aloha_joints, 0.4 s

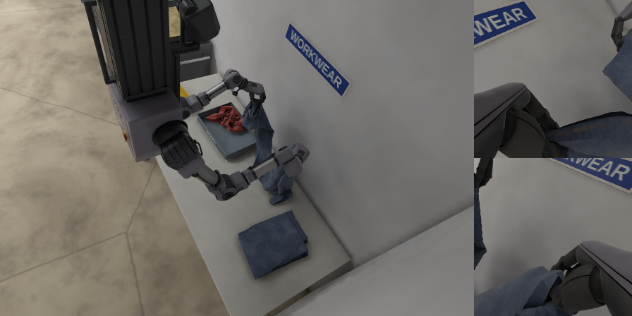R joints 26 8 86 42 -58 -36, 668 -226 1245, 37 23 -90, 77 47 43, 0, tips 23 61 116, 24 82 129, 5 47 126, -13 68 122, -33 69 110. L joints 28 -3 88 33 -63 -36, 670 136 1272, 36 -25 -90, -73 53 -44, 2, tips 14 -32 124, 21 -49 125, 5 -49 127, -11 -45 121, -28 -48 109. Torso joints 793. Base. Camera -182 -748 2415, 39 43 -81, 86 -48 16
[0.486, -0.054, 1.541, 0.569, -1.106, -0.633, 0.02, 0.014, -0.032, 0.124, 0.021, -0.049, 0.125, 0.005, -0.049, 0.127, -0.011, -0.045, 0.121, -0.028, -0.048, 0.109, 0.447, 0.147, 1.503, 0.738, -1.015, -0.627, 0.00, 0.023, 0.061, 0.116, 0.024, 0.082, 0.129, 0.005, 0.047, 0.126, -0.013, 0.068, 0.122, -0.033, 0.069, 0.110, 0.793, 0.000, 0.000, 0.000]

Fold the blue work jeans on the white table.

[0.371, -0.047, 1.605, 0.570, -1.141, -0.667, 0.00, 0.019, -0.071, 0.106, 0.019, -0.028, 0.115, 0.005, -0.036, 0.119, -0.011, -0.042, 0.119, -0.028, -0.049, 0.109, 0.325, 0.143, 1.583, 0.695, -1.031, -0.613, 0.00, 0.020, 0.071, 0.109, 0.024, 0.080, 0.129, 0.005, 0.036, 0.119, -0.013, 0.068, 0.122, -0.032, 0.069, 0.110, 0.793, 0.000, 0.000, 0.000]
